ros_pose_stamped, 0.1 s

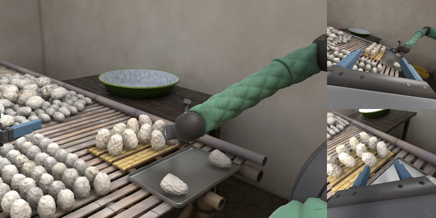R 849 -2 113, 82 -30 -48, -30 -95 8, 67. L 668 518 305, 58 -81 -7, -81 -58 1, 110. Camera -48 557 561, 83 -46 -32, -48 -88 4
right_pose: {position: {x: 0.8495, y: -0.0018, z: 0.1127}, orientation: {x: 0.854, y: -0.113, z: 0.496, w: 0.112}}
right_gripper: {position: 0.0675}
left_pose: {position: {x: 0.6683, y: 0.5176, z: 0.3049}, orientation: {x: 0.652, y: -0.330, z: 0.605, w: 0.316}}
left_gripper: {position: 0.1100}

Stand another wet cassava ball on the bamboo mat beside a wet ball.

right_pose: {position: {x: 0.7996, y: -0.0410, z: 0.1143}, orientation: {x: 0.882, y: -0.031, z: 0.460, w: 0.093}}
left_pose: {position: {x: 0.6688, y: 0.5171, z: 0.3048}, orientation: {x: 0.653, y: -0.330, z: 0.605, w: 0.315}}
